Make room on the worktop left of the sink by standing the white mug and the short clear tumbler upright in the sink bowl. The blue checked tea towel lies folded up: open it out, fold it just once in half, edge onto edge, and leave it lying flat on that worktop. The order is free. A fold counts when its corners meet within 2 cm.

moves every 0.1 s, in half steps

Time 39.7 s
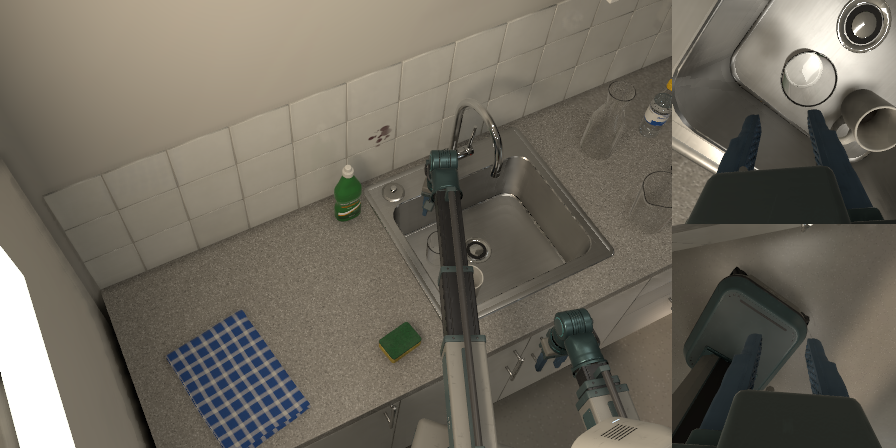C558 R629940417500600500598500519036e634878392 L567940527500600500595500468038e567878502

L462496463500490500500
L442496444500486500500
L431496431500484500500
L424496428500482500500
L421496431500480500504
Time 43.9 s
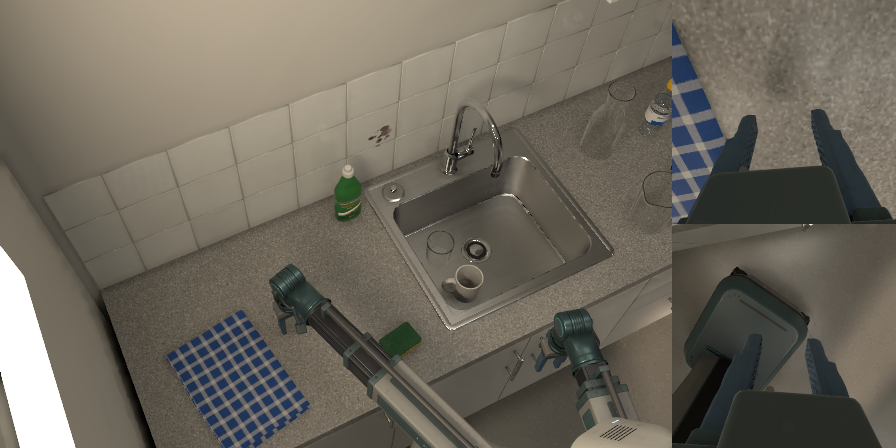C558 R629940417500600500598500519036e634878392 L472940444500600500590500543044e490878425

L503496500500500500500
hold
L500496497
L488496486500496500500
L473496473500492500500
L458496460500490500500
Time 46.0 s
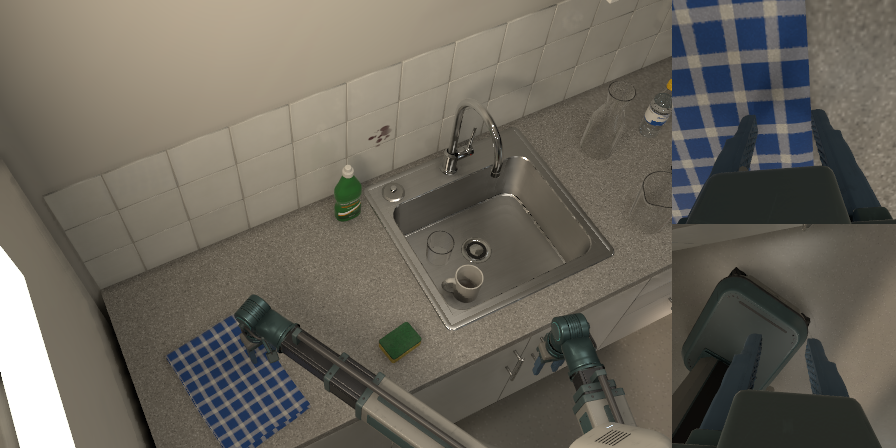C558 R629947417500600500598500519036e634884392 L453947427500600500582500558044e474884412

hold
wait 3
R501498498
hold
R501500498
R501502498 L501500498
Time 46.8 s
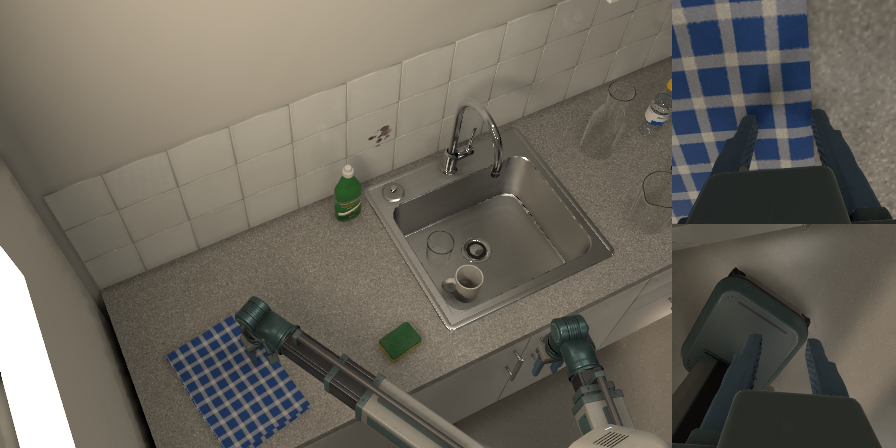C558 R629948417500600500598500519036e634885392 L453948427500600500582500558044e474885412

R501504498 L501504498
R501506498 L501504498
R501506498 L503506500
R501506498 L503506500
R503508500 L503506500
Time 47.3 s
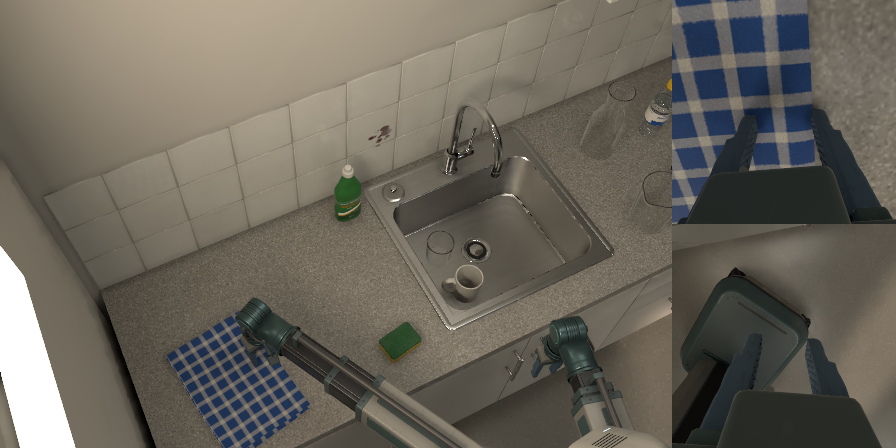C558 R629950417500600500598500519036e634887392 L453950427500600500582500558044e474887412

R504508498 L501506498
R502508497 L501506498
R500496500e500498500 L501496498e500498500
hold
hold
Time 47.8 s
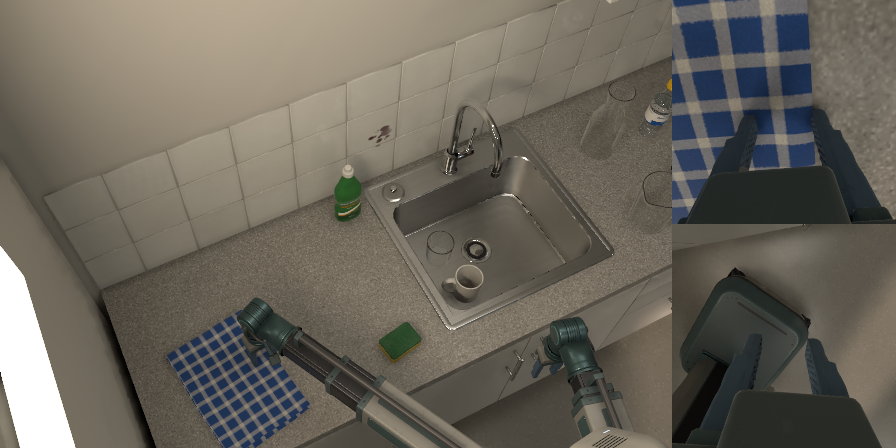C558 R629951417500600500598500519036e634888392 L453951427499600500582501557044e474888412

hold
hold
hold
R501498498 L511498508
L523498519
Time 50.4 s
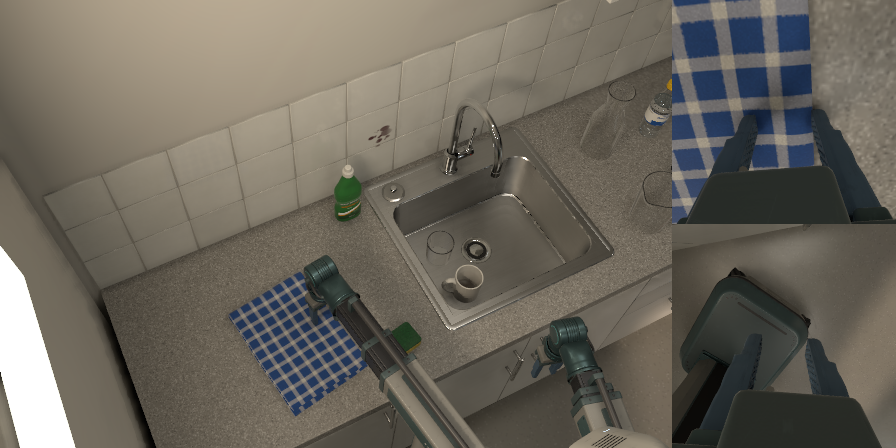C558 R629951417500600500598500519036e634888392 L491951456500600500582500558044e505888435

R501488498e500490500 L501488498e498490499
R501474498e500476500 L501474498e497476500
R501464498e500466500 L501464498e497466500
R501468498e500470500 L501466498e497470500
R501482498
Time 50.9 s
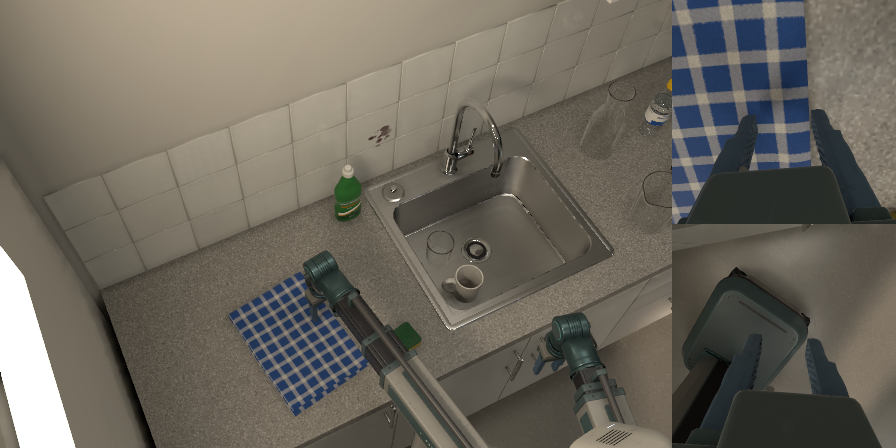C558 R629945417500600500598500519036e634883392 L491945456500600500582500558044e505883435

hold
hold
hold
hold
L496496482500494500500
L491496464500486500503
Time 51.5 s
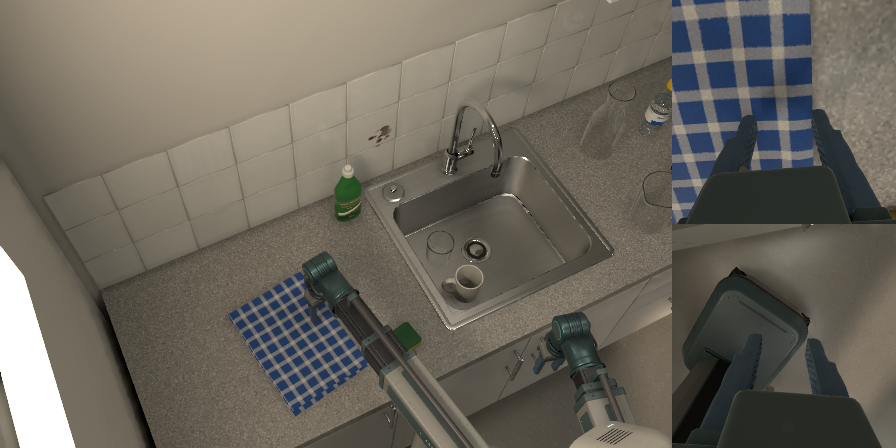C558 R629945417500600500598500519036e634882392 L490945454500600500580500560044e505882434

L485496445500480500503
L483496434500476500503
L481496427500472500503
L482496426500472500494
L482498426500472500500
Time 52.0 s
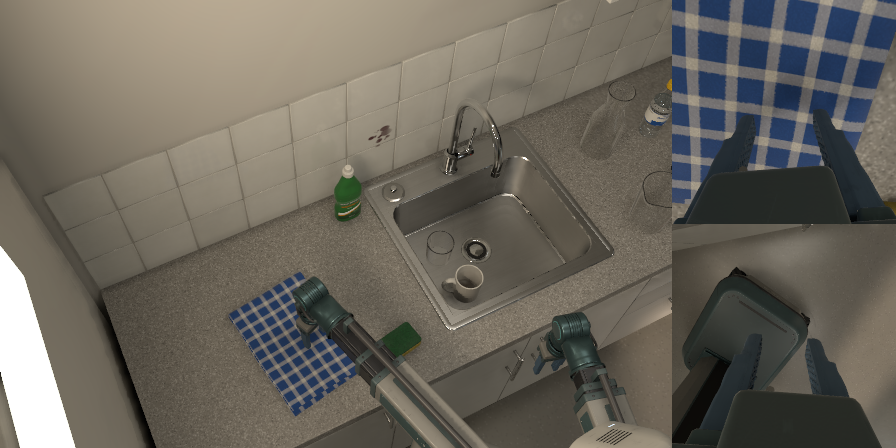C558 R629945417500600500598500519036e634882392 L485945436501600501564499577047e502882419

L482498423500472500493
L480498424497472500500
L480498429497472500500
L480498432499472502500
L481498430500472500500
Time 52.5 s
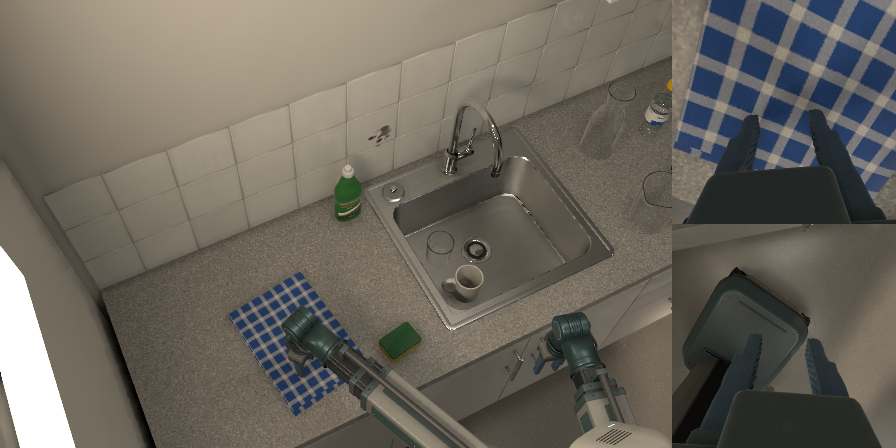C558 R629945417500600500598500519036e634882392 L480945418500600500542500591040e499882403

L481498427500472500500
L479498426499472502500
L481498434499476502503
L484498447500480500500
L490498463498486499500
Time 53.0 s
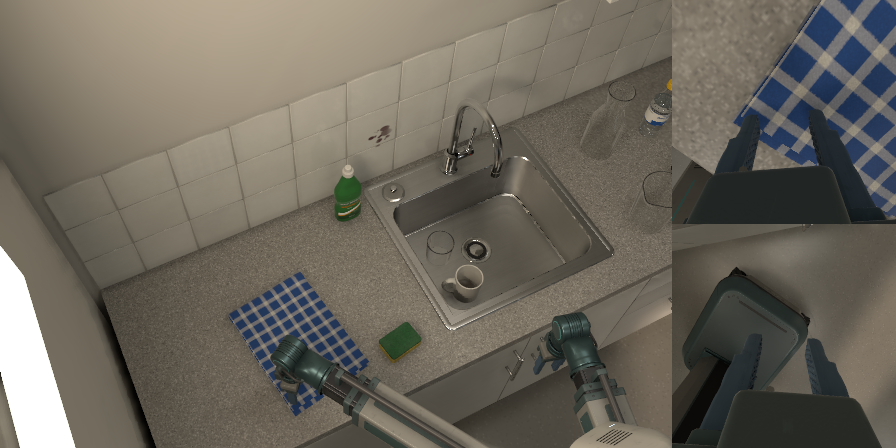C558 R629945417500600500598500519036e634882392 L475945401501600501522499598040e496882388

L495498477497490500500
L497498488499494502503
L499498494500498500495
hold
L503498500
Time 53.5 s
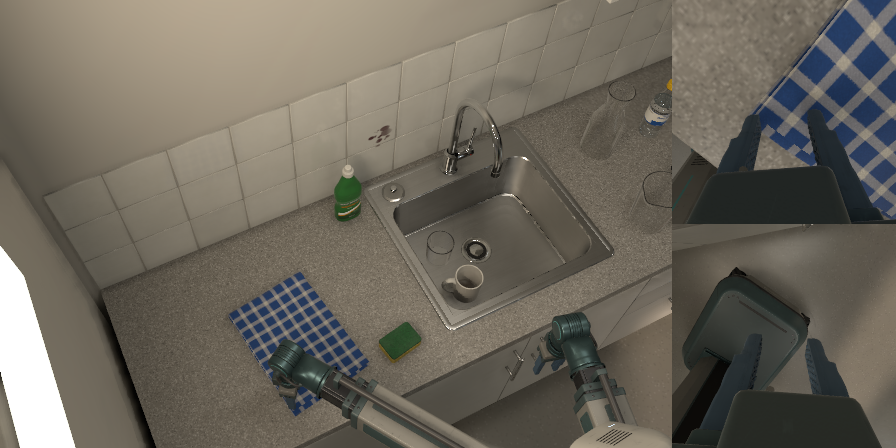C558 R629945417500600500598500519036e634882392 L474945399501600500518500598038e495882386

hold
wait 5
L504498498
hold
hold
hold
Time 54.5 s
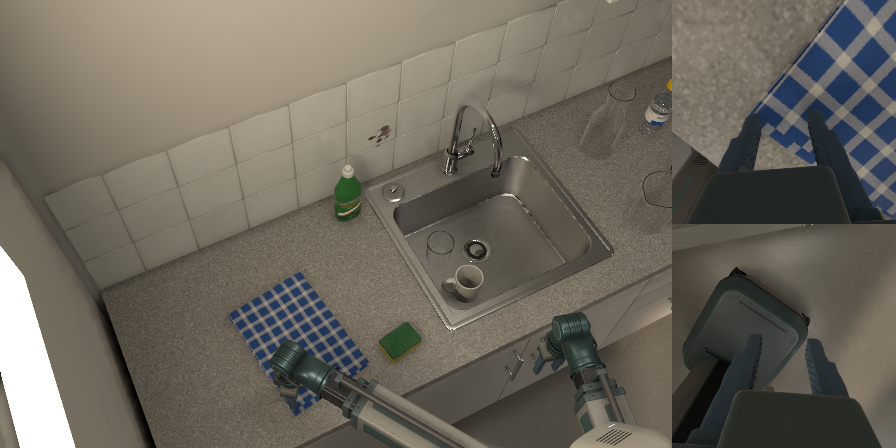C558 R629945417500600500598500519036e634882392 L474945399501600500519500598038e495882386

L496498502500500503500
L492498504
L493498503
L497498500
hold
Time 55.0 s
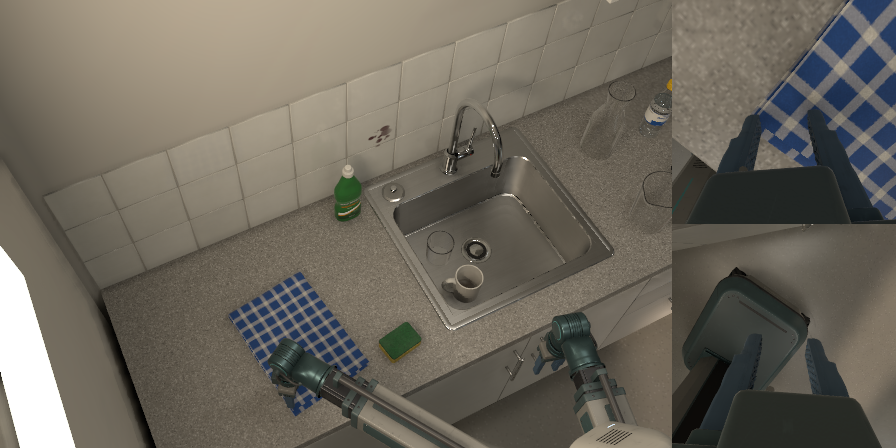C558 R629945417500600500598500519036e634882392 L473945400500600500519500598038e495882387

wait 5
R501502498 L501500498
R501510498e500512500 L501510498e500512500
R501518498e500520500 L501516498e500520500
R503516500e500518500 L501514498e500518500
hold
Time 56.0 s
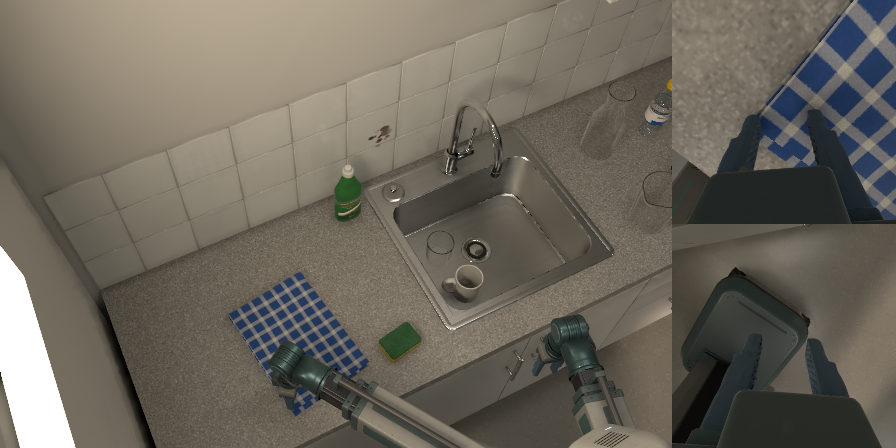C558 R629948417500600500598500519036e634885392 L473948400500600500518500598038e495885387

hold
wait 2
R500500500 L503498500
R501502498 L503500500
R501504498 L501502498
R501504498 L501504498
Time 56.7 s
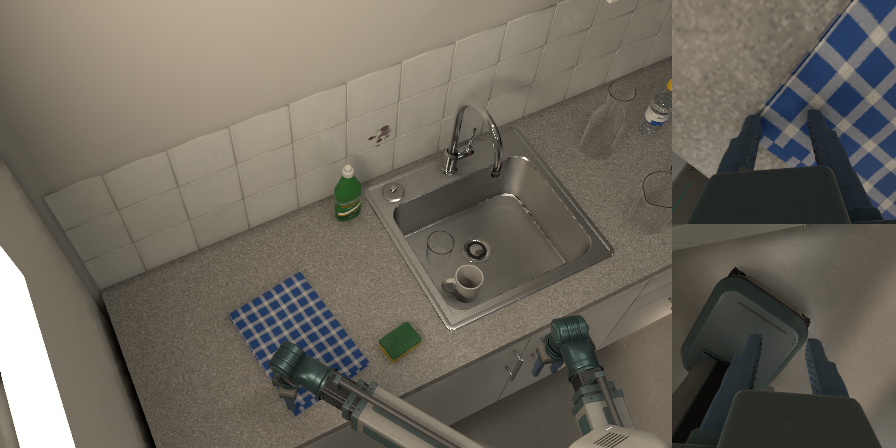C558 R629949417500600500598500519036e634886392 L473949400500600500518500598038e495886387

R501506498 L501506498
R501508498 L500506500
R501508498 L500506500
R500508500 L501506498
R501508498 L503506500
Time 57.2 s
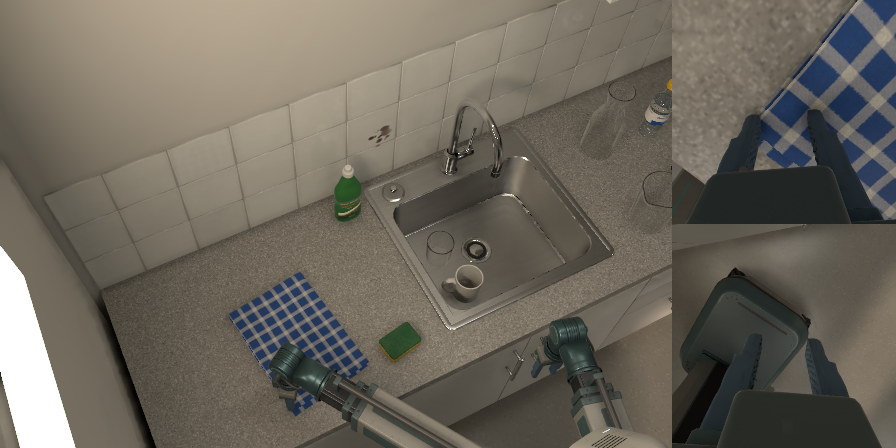C558 R629951417500600500598500519036e634888392 L473951400500600500518500598038e495888387

R501498498e500498500 L501496498e500498500
hold
R499496502
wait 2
L500498500500500500490
L501498498500500500490
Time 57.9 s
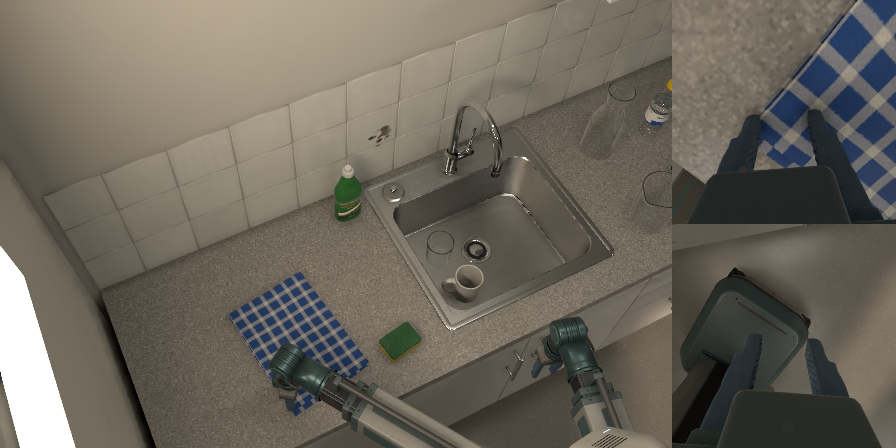C558 R629951417500600500598500519036e634888392 L473951400500600500518500598038e495888387

L501498498500500500490
hold
L500498500500500500490
L500498500500500500490
L501498498500500500490
hold
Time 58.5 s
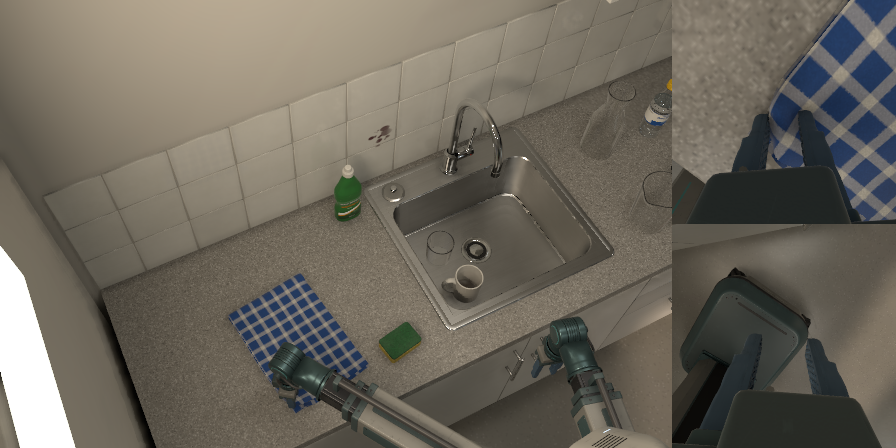C558 R629951417500600500598500519036e634888392 L473951400500600500519500598023e495888387

L501498498500500500491
L500498500500500500491
L500498500500500500493
L500498500500500500495
L501498498502500501495
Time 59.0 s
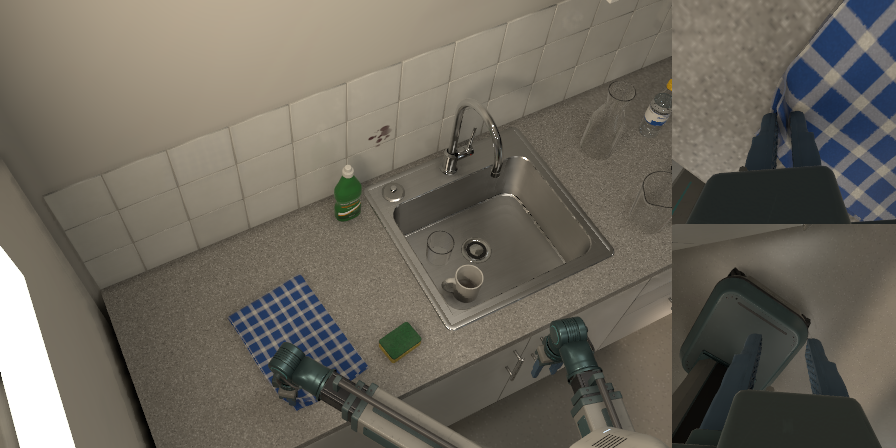C558 R629951417500600500598500519036e634888392 L473951400500600500519500598010e494888387

L501498498502500501495
hold
hold
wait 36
L502498504492500501500
L503496510484502506500
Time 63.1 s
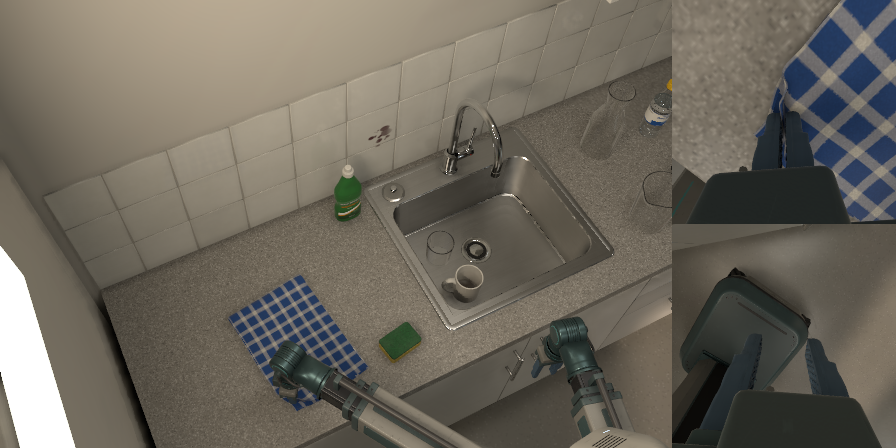C558 R629951417500600500598500519036e634888392 L473951400499600496519504598003e495888388

L504494515474504509500
L506488519470504511500
L506484519467504511500
L507478517467504511500
L506474522466506510500
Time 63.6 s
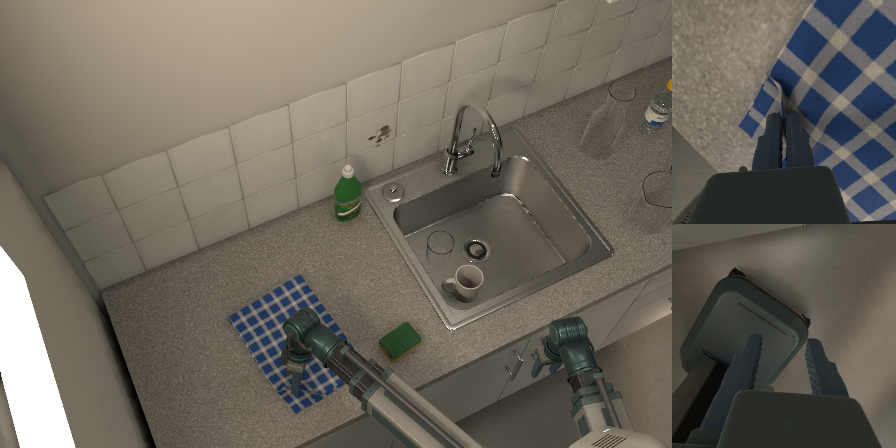C558 R629951417500600500598500519036e634888392 L474947405489595470521532592003e499888405

L509468529467506511500
L512468538471506513500
L513466547474508516500
L514466557477510515500
L516464563478510516500
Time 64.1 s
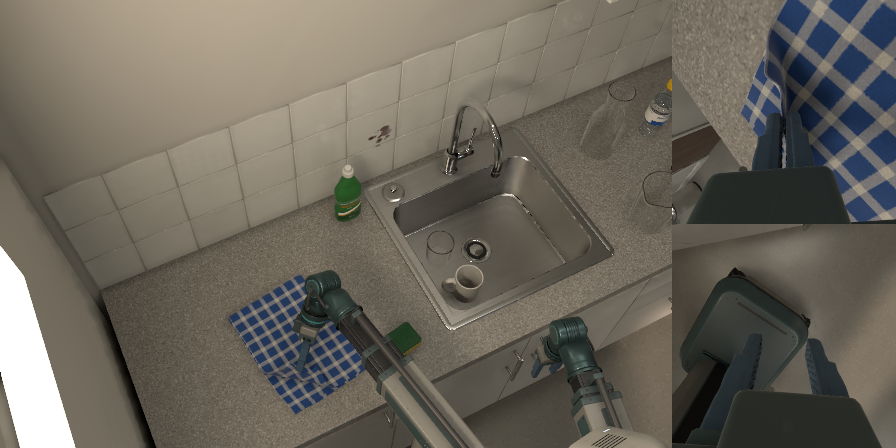C558 R629951417500600500598500519036e634888392 L477939418474582449521556580003e507888426

L517464569478510516500
L519464570481510516500
L519474570487508511500
L517486569494506505500
L515498565500502500500
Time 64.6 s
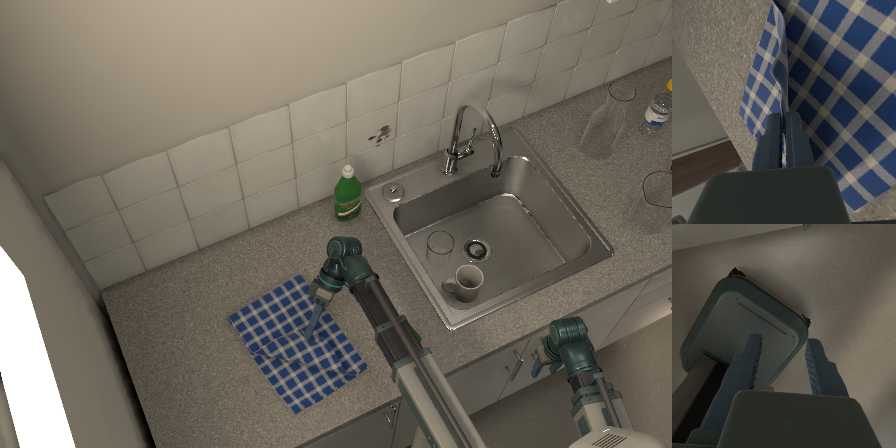C558 R629951417500600500598500519036e634888392 L481933435462572442520567571003e516888448

L515506558505500496500
L513506544505500496500
L508504530504500498500
L505502513
hold
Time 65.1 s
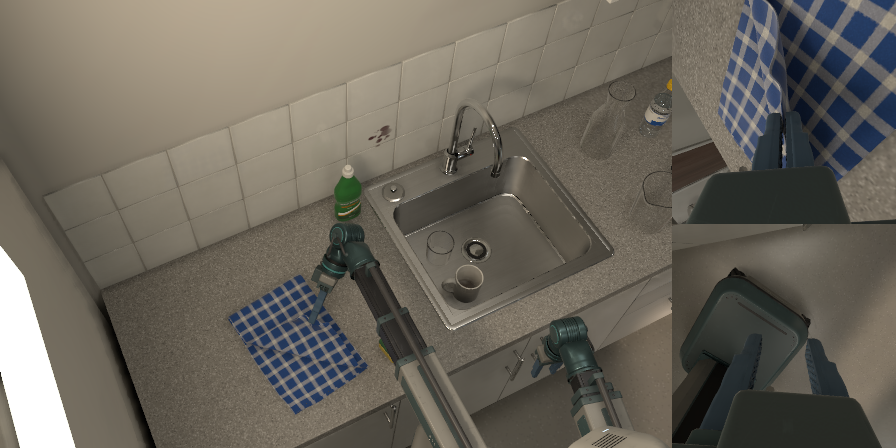C558 R629951417500600500598500519036e634888392 L484935445464575444522565573003e517888457

L501498498
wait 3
L502498497500500500540
L502498497500500500540
L501496498500500500540
L501496498500500500540
L501498498500500500527
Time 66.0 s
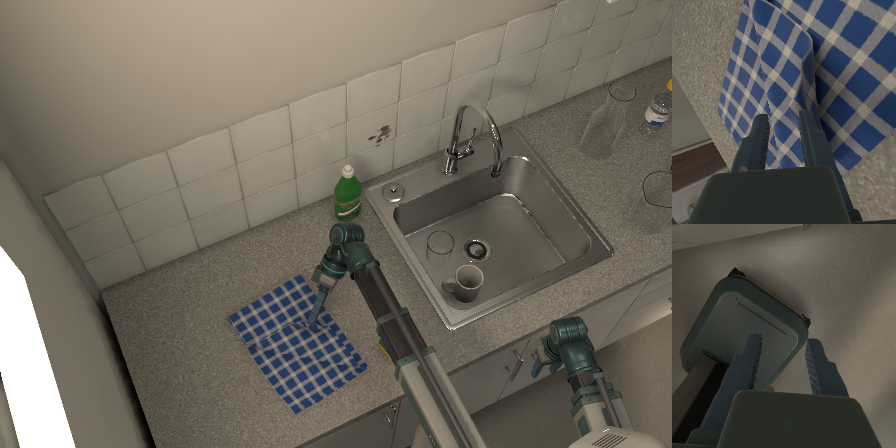C558 R629951417500600500598500519036e634888392 L484935445464575444522565573031e517888457

hold
hold
hold
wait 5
R501492498 L501492498
R501482498e500484500 L501480498e501484498
